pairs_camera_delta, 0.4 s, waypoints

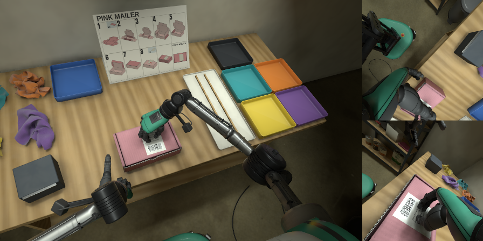R -113 65 865, -13 52 84, -91 27 -31, 14, tips 15 32 124, 24 61 126, 7 61 125, -10 39 66, -21 39 59. L -208 156 658, -25 -51 83, 2 -85 -52, 94, tips 15 7 124, 23 -101 125, 6 -101 126, -10 -40 66, -21 -39 59. Base. Camera 1654, 13 -52 -84

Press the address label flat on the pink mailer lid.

R: position x=-10 y=-19 z=+12 rotation rx=+0.2 ry=+0.1 rz=+0.0 grip=+1 thumb thumb_x=+0 thumb_y=+0 thumb_z=+0 index index_x=+0 index_y=+1 index_z=+1 middle middle_x=+0 middle_y=+0 middle_z=+0 ring ring_x=+0 ring_y=+1 ring_z=+0 little little_x=+0 little_y=+0 little_z=+0 | L: position x=+0 y=+0 z=+0 rotation rx=+0.0 ry=+0.0 rz=+0.0 grip=-1 thumb thumb_x=+0 thumb_y=+0 thumb_z=+0 index index_x=+0 index_y=+0 index_z=+0 middle middle_x=+0 middle_y=+0 middle_z=+0 ring ring_x=+0 ring_y=+0 ring_z=+0 little little_x=+0 little_y=-1 little_z=-1
